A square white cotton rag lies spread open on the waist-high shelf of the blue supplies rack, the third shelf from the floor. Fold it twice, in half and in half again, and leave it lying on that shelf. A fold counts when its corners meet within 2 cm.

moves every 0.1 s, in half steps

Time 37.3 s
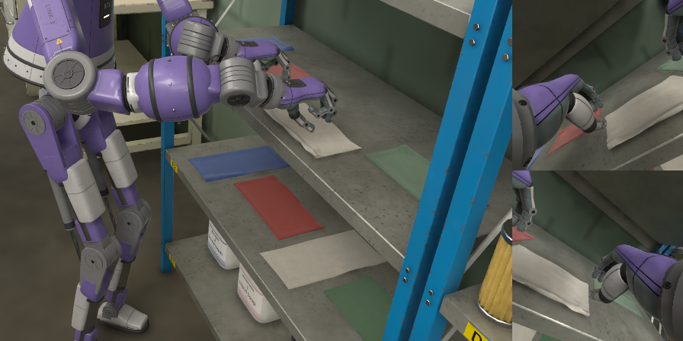C531 R538627523549584524576446536022t515528624i524566626m506565626r490540566e424608501 L518627566548584524424554463023t515472624i524435625m506435625r490460566e462621617

R505500476494500509500 L525504486500548522500t500506500i500494500m500494500e547490555
R511500468493500512500 L532504485498558527500i500494500m500494500e543492565
R511500466493498512500 L533504483498558527500e538488560
R511500461493498512500 L531506482498558527500e537484558
R509500461492500514500 L532506480498560527500e534482555
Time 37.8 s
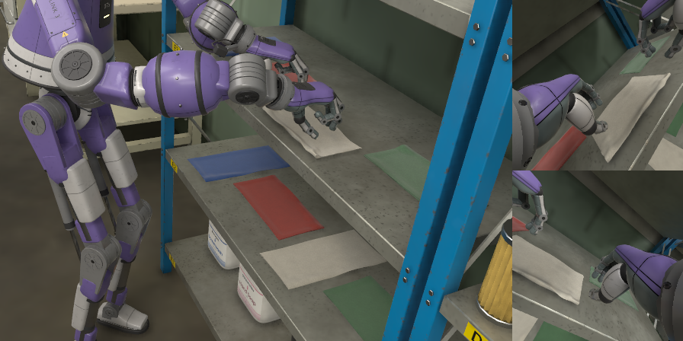C531 R539627515540590519580455540022t515528624i524566626m506565626r490540566e429603499 L524629561535594503406535505035t515478624i524428625m506428625r490460566e473617631

R511502461491500516500 L532508480499560525500e533480547
R511502461491500516500 L533508481501560524500
R510502463492500514500 L534514479504562521500
R509500467492500514500 L533518477508562518500
R507502471493500512500 L534522475510562517500
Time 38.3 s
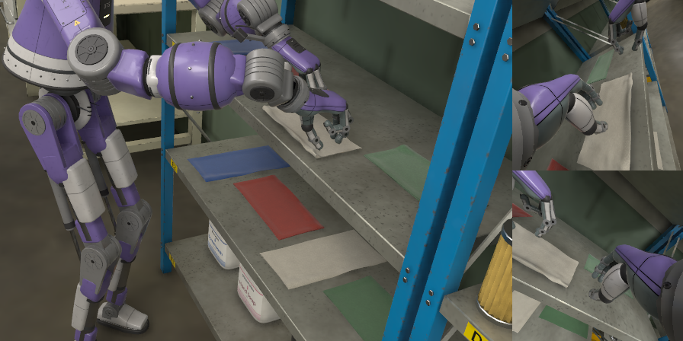C531 R541628505527595513585470542022t515528624i524566626m506565626r490540566e437595499 L532632555514599495418515555035t515478624i524428625m506428625r490460566e482610639

R507502473493500512500 L534524475510562517500
R506504474494500510500 L534524475509562514500
R506500481494500509500 L529520475507558514500
R503500488498500506500 L519512484505538509500
hold
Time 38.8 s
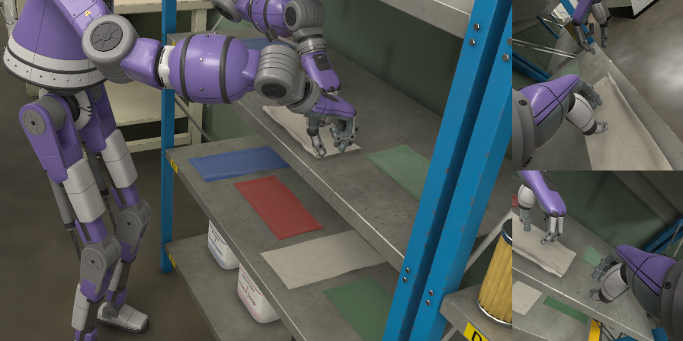C531 R542629499519598509587479544022t515528624i524566626m506565626r490540566e442590501 L539638549501600501453500588035t515478624i524428625m506428625r490460566e489599633

hold
hold
L500502500
L500516500
L498528499499500502500
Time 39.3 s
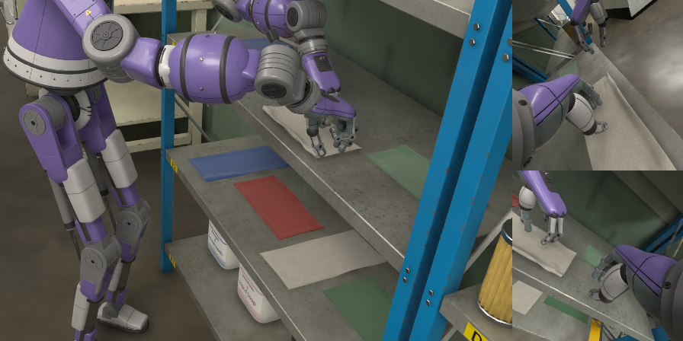C531 R542629499519598509587479544022t515528624i524566626m506565626r490540566e442590501 L539639549501600500454500589035t515478624i524428625m506428625r490460566e489600633

L496526499
L498514499
L500510500
L500512500
R502502501
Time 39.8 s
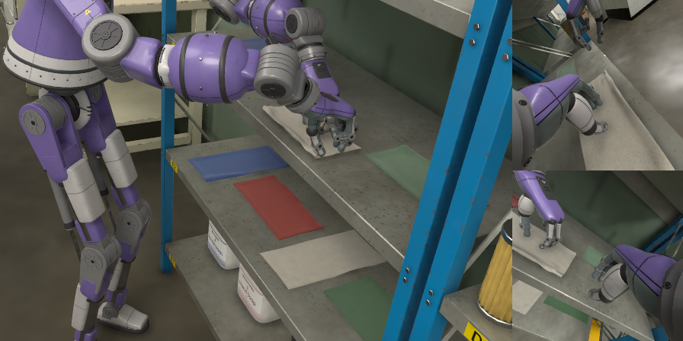C531 R542629499519598509587479544022t515528624i524566626m506565626r490540566e442590501 L538642549500600500454500589035t515479624i524429625m506428625r490460566e488601632

L499512502t500496500i500502500m500502500
Lt500494500i500504500m500504500
Li500504500m500504500
Lt500495500i500504500m500504500
L499510502t501495500i500504500m500504500
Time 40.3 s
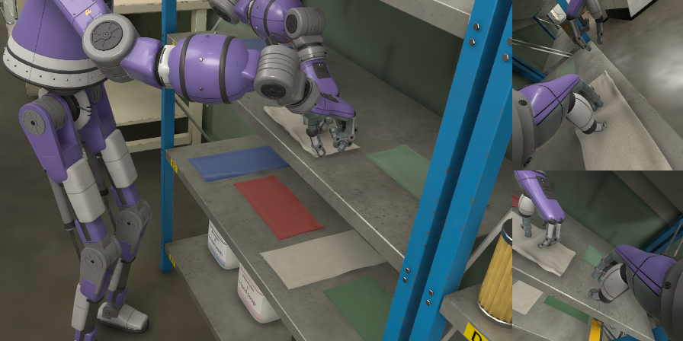C531 R542629499519598509587479544022t515528624i524566626m506565626r490540566e443590501 L538642549500600500454500589026t514474624i524433625m506433625r490460566e488601632

Li500504500m500504500
Lt501495500i500504500m500504500
Li500504500m500504500
Lt500496500i500504500m500504500
Lt500496500i500504500m500504500
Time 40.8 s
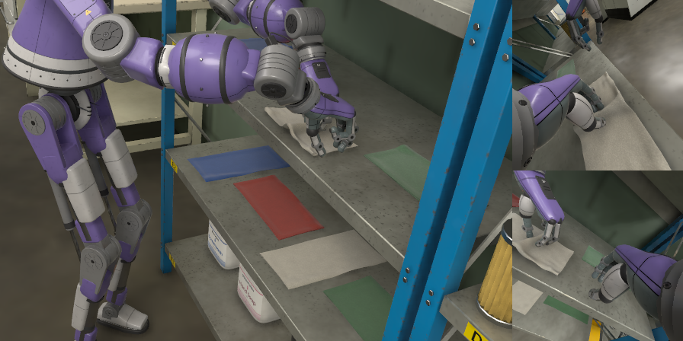C531 R542629499519598509587479544022t515528624i524566626m506565626r490540566e443590501 L538642549500600500454500589015t515469624i524440625m506439625r490460566e488601632

Lt500495500i500504500m500504500
Lt500495500i500504500m500504500
Lt500495500i500504500m500504500
Lt500495500i500504500m500504500
Lt500496500i500504500m500505500
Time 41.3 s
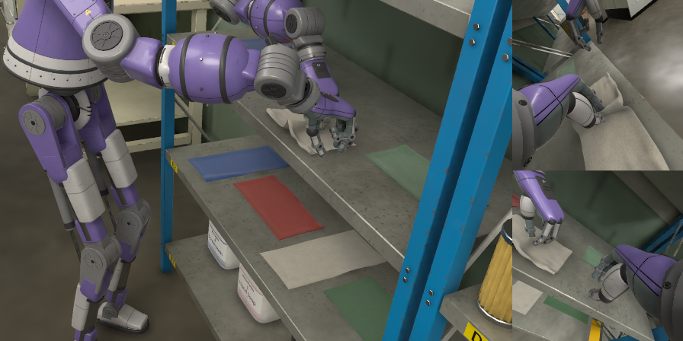C531 R542629499519598509587479544022t515528624i524566626m506565626r490540566e443590501 L538642549500600500454500589002t514462624i524446625m506445625r490460566e488601632

L501512503t501495500i500505500m500505500
L501512503t501499500i500505500m500506500
Li500506498m500501499
Lt502483494i498508497m499508496r500500499
L499512504t503469487i496512494m498513492r500500497
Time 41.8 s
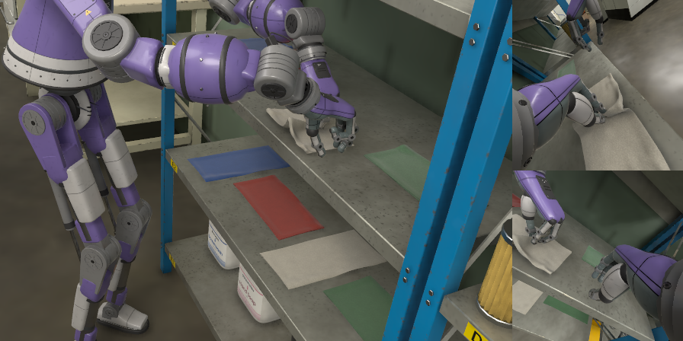C531 R542629499519598509587479544022t515528624i524566626m506565626r490540566e443590501 L538642548500600500454501589000t515464625i525451625m506448625r490460566e488601632

Lt505460480i494516492m498517490
Lr500500497
Lt505460480r500500497
hold
Lm498517490r500500497
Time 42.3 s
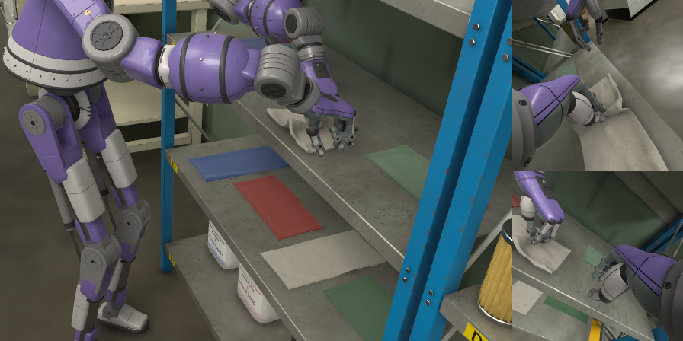C531 R542629499519598509587479544022t515528624i524566626m506565626r490540566e443590501 L538642548500600500454500589000t514461625i524450626m506449625r490459561e488601632

L501506503500498500500
L504488501494498498500r500499497
L506466496490498494500
L511440483480500490500r500499498
L516426472475500486500r500499498
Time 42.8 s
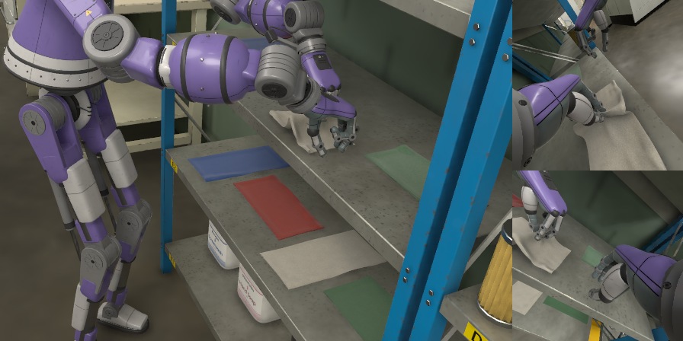C531 R542629499519598509587479544022t515528624i524566626m506565626r490540566e443590501 L539635547504600492453509588000t514461625i524449626m506449625r490458557e488601634

L523420459472500484500
L527424453470500484500r500499499
L528436451472500484500
L526446452474500485500
L523458459479500487500
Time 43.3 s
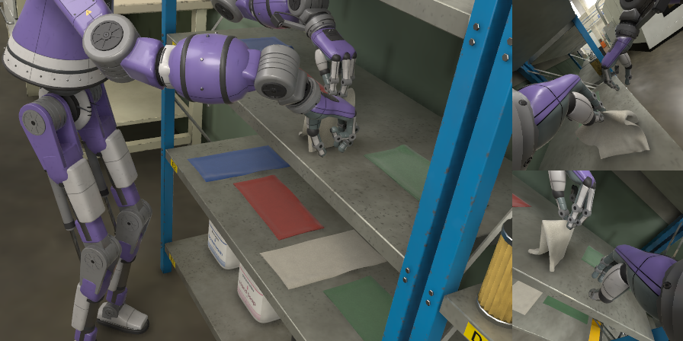C531 R542629499519598509587479544022t515528624i524566626m506565626r490540566e443590501 L546616534517593468456536582000t514461625i524449626m506449625r490457555e489598630

L516472470484500491500
L503498497491500496500
L487518523494500498500
L477534542495498496500
L473540552495500496500
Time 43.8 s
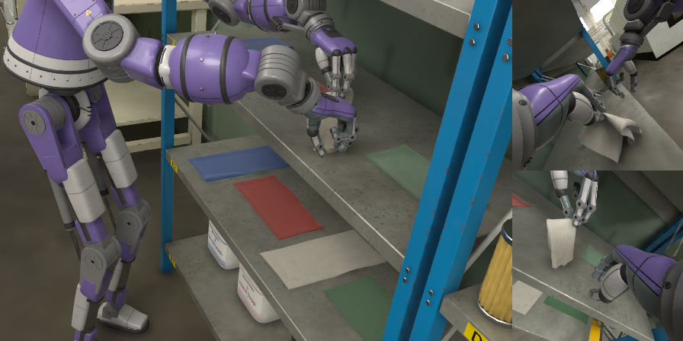C531 R542629499519598509587479544022t515528624i524566626m506565626r490540566e443590501 L546616535522589460458546578000t514461625i524449626m506449626r490457555e487603633

L467548562494500498500
L463552567493500497500
L459558572491500496500
L459560572491500496500
L463556565493500497500
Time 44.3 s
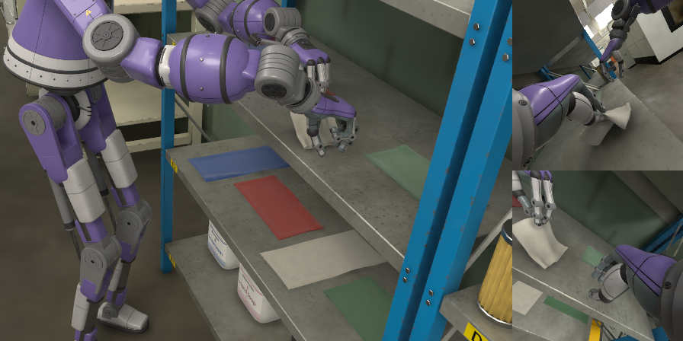C531 R542629499519598510587479544022t515528624i524566626m506565626r490540566e443590501 L537630552525585454460553575000t514461625i524449626m506449626r490457555e476616654

L470550555
L477540542498502499500
L484526528t506463481
L490514513t504473487i497511494m499510493r500501502
Lt502494496i499497499m500497498r500501505
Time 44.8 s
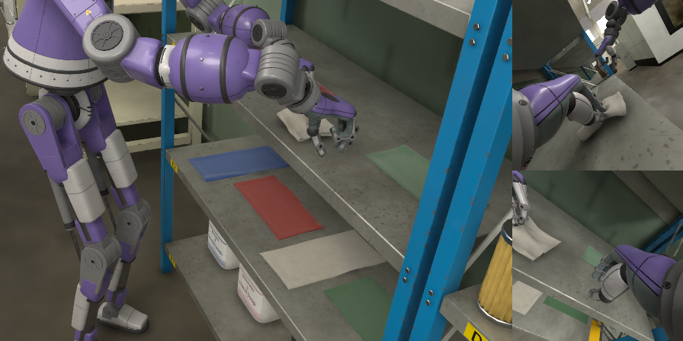C531 R542629499519598509587479544022t515528624i524566626m506565626r490540566e443590501 L531638562525584451461555574000t514460625i524449626m506448625r490457556e470619665

Lt501510499i500489500m501487499r500500507
Lt501513500i500485500m501487500r500500507
Lt501514501i500488500m501489501r500501505
Lt500506501i500495500m500496501r500502503
Lt500501501i499500500m500500501
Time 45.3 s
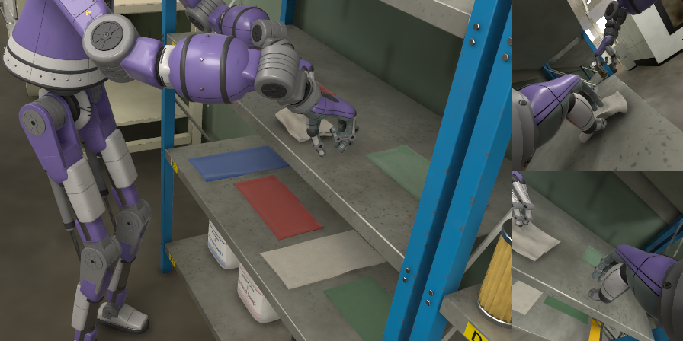C531 R542629499519598509587479544022t515528624i524566626m506565626r490540566e443590501 L531638562525584452461555574025t515473624i524433625m507433625r490459566e470619665

Lt500499500i500501500m500501500
L499498502i500501500
L498494506
L496488509
L496478511
L497454507
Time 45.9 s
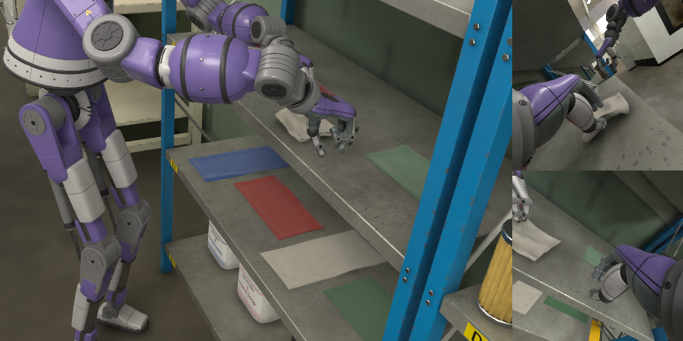C531 R542629499519598509587479544022t515528624i524566626m506565626r490540566e443590501 L531636564525584452461555574023t515472624i524435625m507434625r490460566e469618667

L496438505
L499454502
L499484502
hold
hold
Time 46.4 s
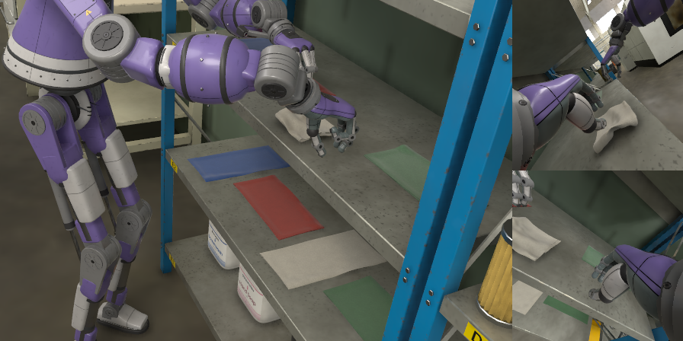C531 R542629499519598509587479544022t515528624i524566626m506565626r490540566e443590501 L530627564525584452461555574023t515472624i524435625m507434625r490460566e471617667

R500506504506500485500
R503512510514502471500
R502516512518502466500
R503512514518502464500
R503516514518502464500
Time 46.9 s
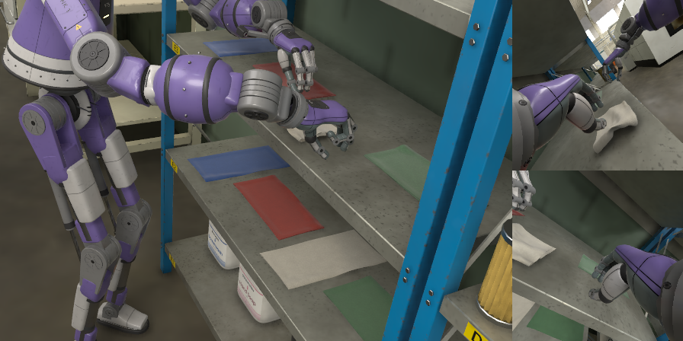C531 R544631502540589519580455539022t515528624i524566626m506565626r490540566e436600502 L530627564525584452461555574023t515472624i524435625m507434625r490460566e471617667

R503516514518502464500
R504516512518504464500
R504518512518504466500
R503518514516502465500
R503516514515502467500
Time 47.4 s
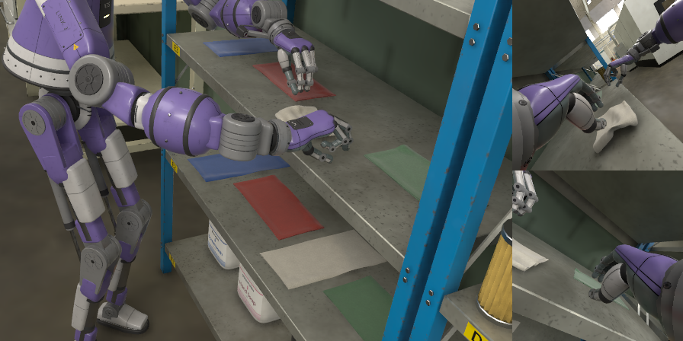C531 R545634506567568530562427528022t515528624i524566626m506565626r490540566e433611511 L530627564525584452461555574023t515472624i524435625m507434625r490460566e471617667

R503512510511502478500
hold
hold
hold
L501520496511500504500t500503500i500497500m500497500
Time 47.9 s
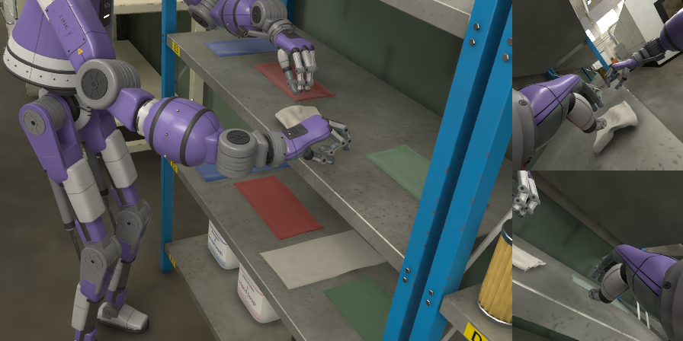C531 R546635507573560532555420524022t515528624i524566626m506565626r490540566e435613515 L530627564525584452461555574023t515472624i524435625m507434625r490460566e471617667

L505542493520500510500
L507548488520500510500
L505546487516500509500
L507536488512500507500
L505526487509500506500
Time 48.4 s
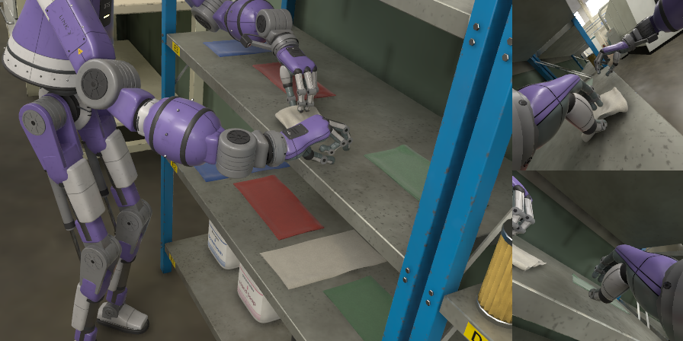C531 R546635507573560532555420524022t515528624i524566626m506565626r490540566e435613515 L531639562519592465457540581028t515475624i524432626m507431625r490460566e474616661

L506514491506500502500
hold
hold
hold
Lt500496500i500505500m500505500
hold
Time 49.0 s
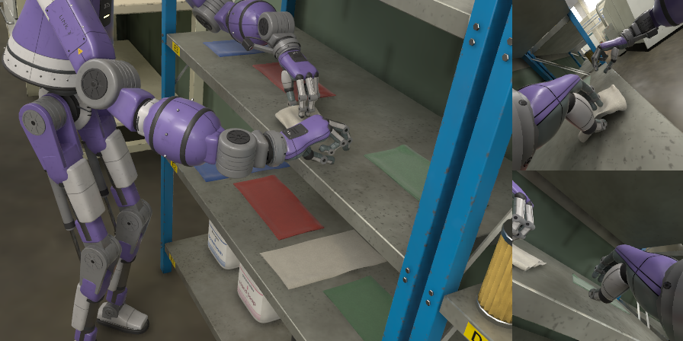C531 R546635507573560532555420524022t515528624i524566626m506565626r490540566e435613515 L532640561518593467457537582026t515473624i524433626m507433625r490460566e475616659

Li500506500m500505500
Lt500497500i500506500m500505500
Lt500497500i500506500m500505500
Li500506500m500505500
Lt499497501i500506500m500505500
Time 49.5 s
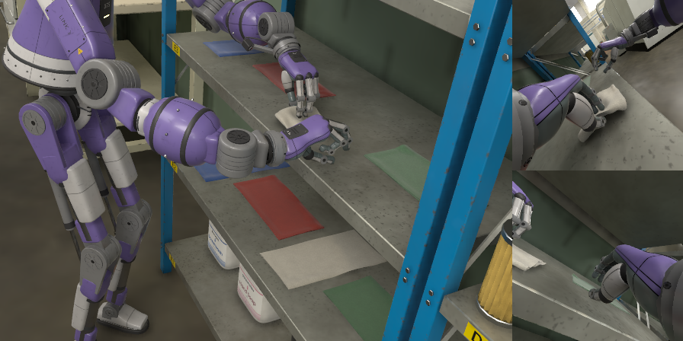C531 R546635507573560532555420524022t515528624i524566626m506565626r490540566e435613515 L532640561518593467457537582011t516468624i524442626m507441625r490460566e475616659

Lt499497501i500506500m500505500
Lt500496500i500507499m500505500
Lt500493500i500507499m500505500
Lm500506500
Lt500493500i499504499m500506500
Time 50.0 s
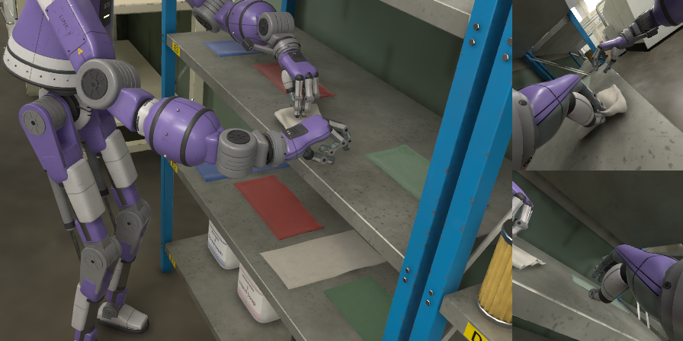C531 R546635507573560532555420524022t515528624i524566626m506565626r490540566e435613515 L532640561518593467457537582000t515464626i525450626m507448626r490460566e475616659

Lt500490499
Lt501487496i498505498m499506497
Lt503473489i496511495m498513492r500500498
Lt505462481i493518492m497519488r500500497
Lt506459479i493519491m499520488r500500497
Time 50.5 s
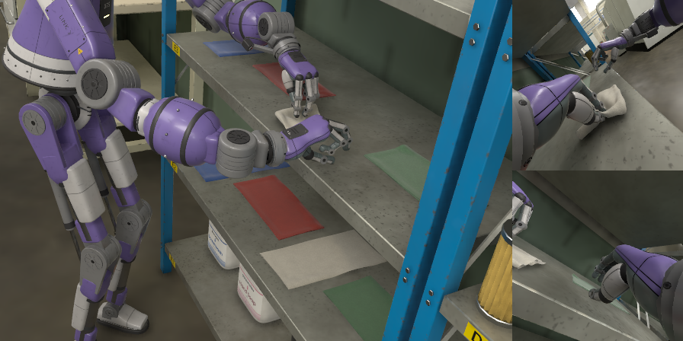C531 R546635507573560532555420524022t515528624i524566626m506565626r490540566e435613515 L532640561518593467457537582000t514461626i525451625m503451626r490460564e475616659

Lr500500497
Lr500500497
Lr500500497
Lr500499497
Lr500499497
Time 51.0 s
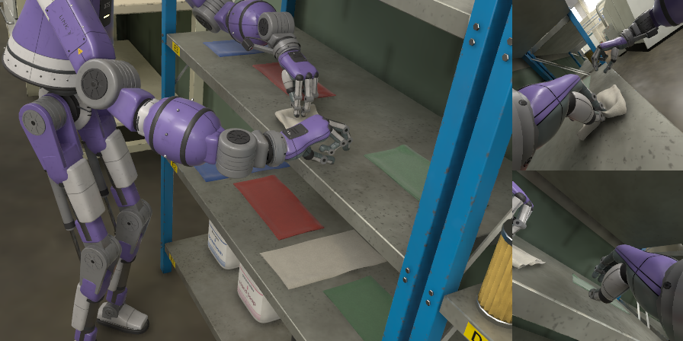C531 R546635507573560532555420524022t515528624i524566626m506565626r490540566e435613515 L532640561518593467457537582000t515461626i525451625m506451626r490459558e475616659

hold
Lr500499498
hold
Lr500499499
Lr500499499
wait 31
L502478494496500499500
L505456487493500497500
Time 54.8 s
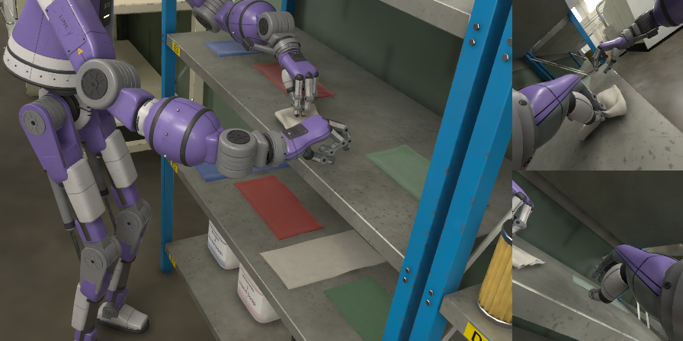C531 R546635507573560532555420524022t515528624i524566626m506565626r490540566e435613515 L532639561518592466457538582000t515461626i525451625m506451626r490457555e475616659

L511440477491500496500
L517436468493500497500
L523438459
L525444454498500499500
L526450450
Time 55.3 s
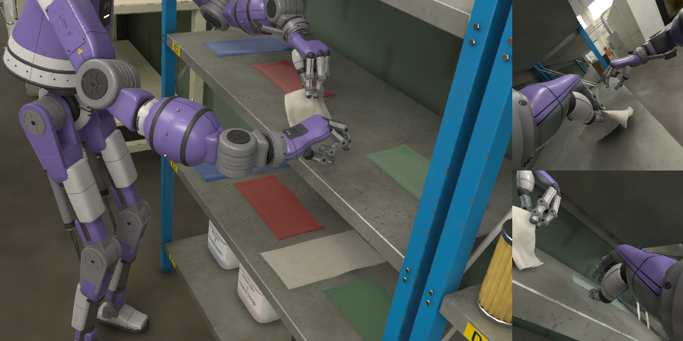C531 R546635507573560532555420524022t515528624i524566626m506565626r490540566e435613515 L537623551520590461458543580000t515461626i525451625m506451626r490457555e481611651

L526452450
L526456452
L524462456
L519472462
L516476470
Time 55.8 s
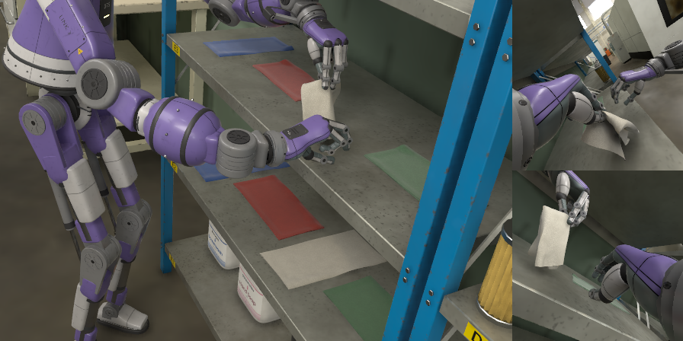C531 R546635507573560532555420524022t515528624i524566626m506565626r490540566e435613515 L543613539520590461458543580000t515461626i525451625m506451626r490457555e487603638

L509486484
hold
hold
L499500502499500497500
hold
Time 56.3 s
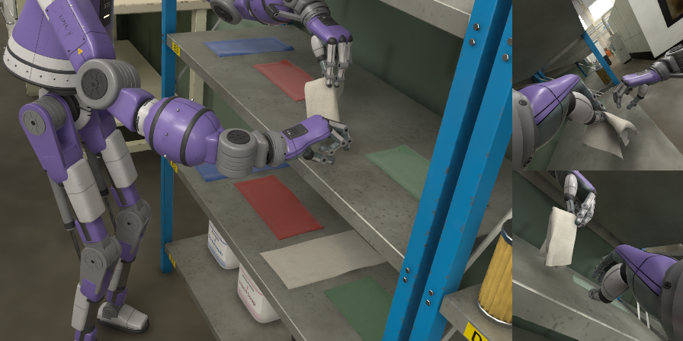C531 R546635507573560532555420524022t515528624i524566626m506565626r490540566e435613515 L544611537520590461458544580000t515461626i525451625m506451626r490457555e488602636

L500502500
hold
hold
hold
hold
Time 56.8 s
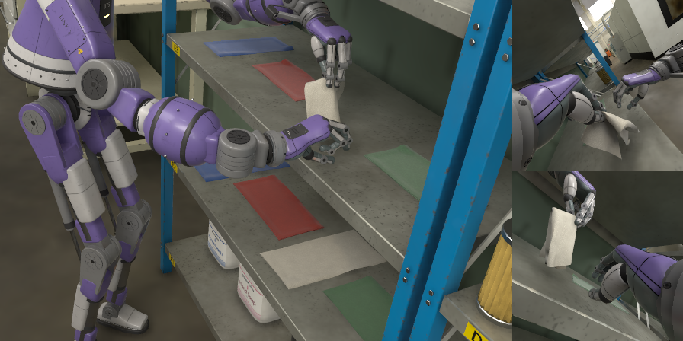C531 R546635507573560532555420524022t515528624i524566626m506565626r490540566e435613515 L544611537521590461459544580000t515461626i525451625m506451626r490457555e488602636

hold
hold
hold
hold
hold
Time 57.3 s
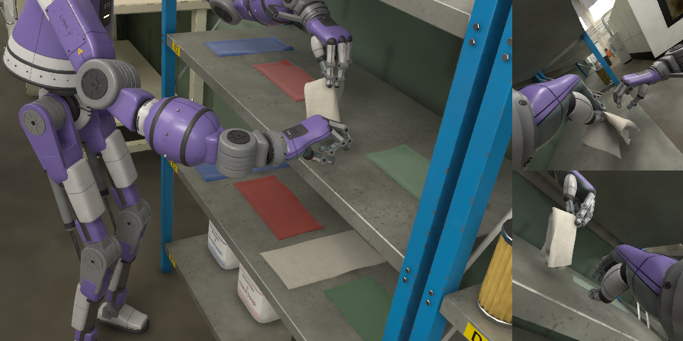C531 R546635507573560532555420524022t515528624i524566626m506565626r490540566e435613515 L544611537521590461459544580000t515461626i525451625m506451626r490457555e488602636

hold
hold
hold
hold
hold
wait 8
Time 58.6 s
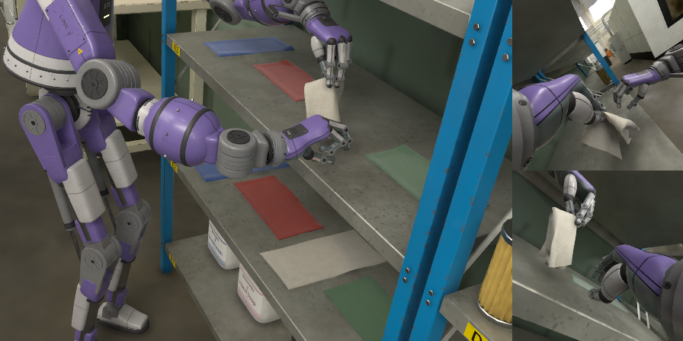C531 R546635507573560532555420524022t515528624i524566626m506565626r490540566e435613515 L544611537521590461459544580000t515461626i525451625m506451626r490457555e488602636

hold
hold
hold
hold
hold
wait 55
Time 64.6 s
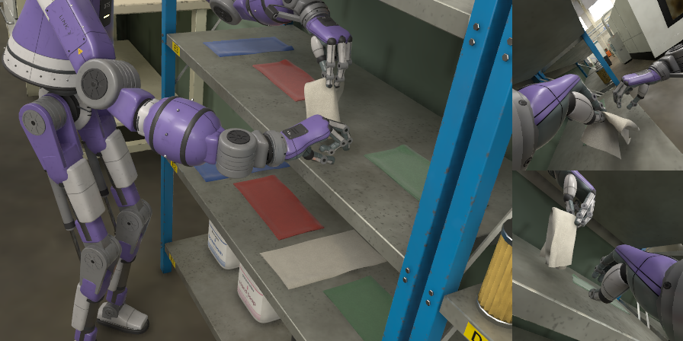C531 R546635507573560532555420524022t515528624i524566626m506565626r490540566e435613515 L544611537521590461459544580000t515462626i525451625m506451626r490457555e488602636

hold
hold
hold
hold
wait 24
L502502494507500505500
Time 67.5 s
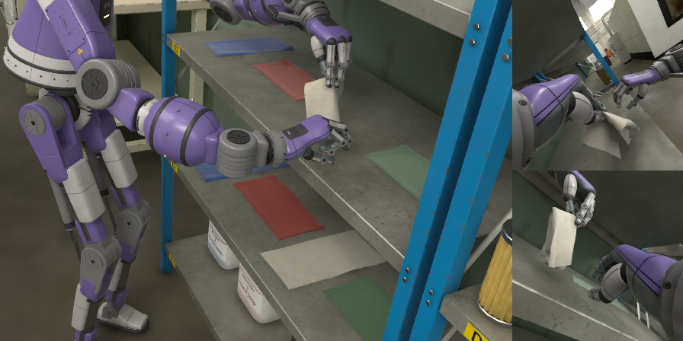C531 R546635507573560532555420524022t515528624i524566626m506565626r490540566e435613515 L544611537521590461459544580000t515462626i525451625m506451626r490457555e488602636

L506506491514500508500
L507506488518500509500
L507508488518500509500
L507506488518498509500
L507508488518498509500
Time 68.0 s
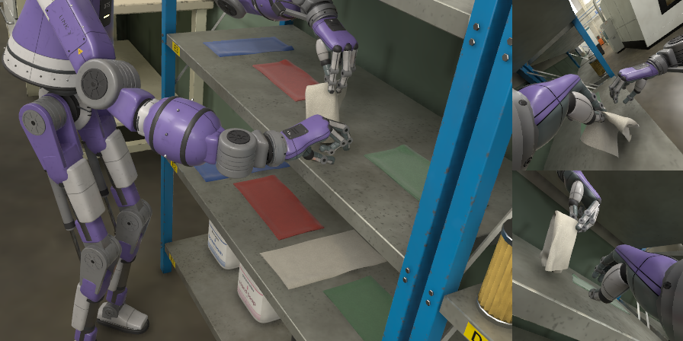C531 R546635507573560532555420524022t515528624i524566626m506565626r490540566e435613515 L545613535513596475455529585000t515461626i525451625m506451626r490457555e491595628

L507506488518500509500
L504506489516500509500
L503504493510500506500
hold
hold
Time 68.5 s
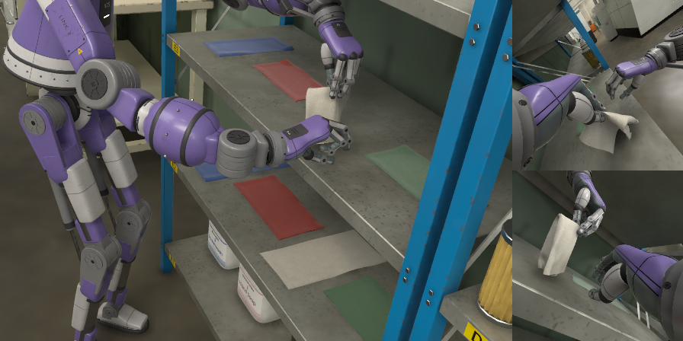C531 R546635507573560532555420524022t515528624i524566626m506565626r490540566e435613515 L546615533507599486454516587000t515461626i525451625m506451626r490457555e492588621

hold
hold
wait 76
L502504501505500493500
L506510502507500488500
L509512506508500486500
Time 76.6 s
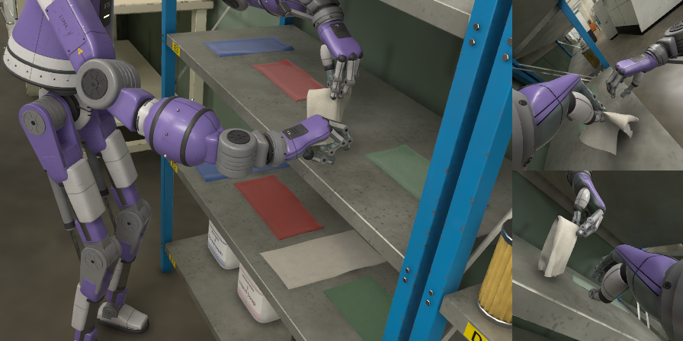C531 R546635507573560532555420524022t515528624i524566626m506565626r490540566e435613515 L547616533512599488455516588000t515461626i525451625m506451626r490457555e491588621

L513510511508500486500
L516510515510500487500
L516510519507500488500
L517508522506500490500
L518508526505500493500
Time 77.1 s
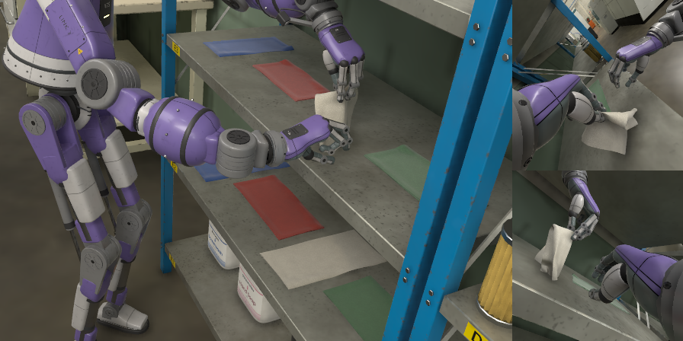C531 R546635507573560532555420524022t515528624i524566626m506565626r490540566e435613515 L551618538523597495457516589000t515462626i525451625m506451626r490457555e492589624

L516504524501500496500
L513504522501500498500
L512504520501500498500
L509504516
L505502509
